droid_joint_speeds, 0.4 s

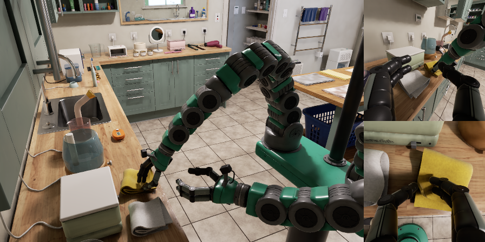R joints 5 10 -18 25 51 6 65, 745 -168 893, 56 -9 -82, 1 -99 11, 24, tips 0 -21 145, 12 18 147, -12 22 146. L joints 1 10 36 32 69 11 -77, 668 45 1044, 62 -79 -3, -79 -62 0, 53, tips 0 36 145, 12 -34 147, -12 -34 147. Camera 918 594 1527, -36 -82 -44, -92 40 -1

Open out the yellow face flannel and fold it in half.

[-0.10, 0.01, 0.34, 0.03, -0.08, -0.04, -0.32, 0.91, 0.000, 0.012, 0.000, 0.000, -0.014, 0.000, 0.000, -0.008, 0.000, 0.00, 0.00, 0.00, 0.00, 0.00, 0.00, 0.00, 0.58, 0.000, 0.000, 0.000, 0.000, 0.000, 0.000, 0.000, 0.000, 0.000]
